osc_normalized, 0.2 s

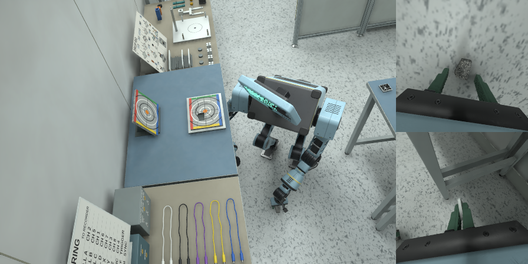R 580 -210 283, 67 2 -74, 27 -94 21, 5. L 450 112 43, 0 0 -100, 55 -83 0, 60. Base. Camera 1291 281 2158, -45 -38 -80, -47 87 -15

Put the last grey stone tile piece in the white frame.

[0.000, 0.000, 0.000, 0.000, 0.000, 0.000, 1.00, 0.001, -0.001, -0.075, 0.009, 0.010, 0.014, 0.05, 0.000, 0.000, 0.000]
